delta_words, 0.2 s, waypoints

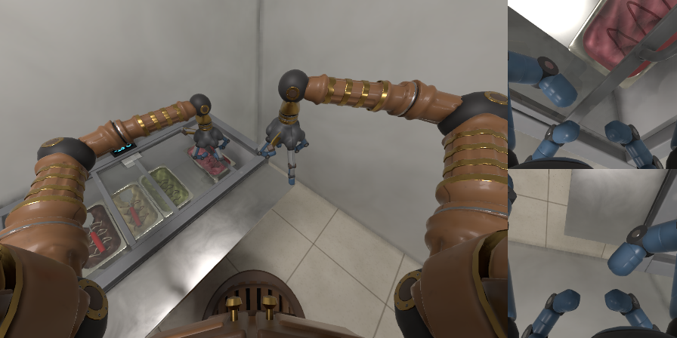R 107 497 459, 0 100 0, -24 0 97, 131, tips 0 -116 177, 35 0 132, 0 34 132, -34 0 132. L -206 634 596, 0 100 -2, -63 1 78, 138, tips 0 124 173, 34 0 132, 0 -34 132, -34 0 132. Head -1 51. Camera 1545, 0 78 63, 100 0 0

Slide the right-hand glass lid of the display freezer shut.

R right 1 tipaway 0 close 1t500500500i499500501m500500500r499500500 L right 66 away 65 tipaway 1 cw 1 close 10t500491506i500500500m500500501r500500500 E502501
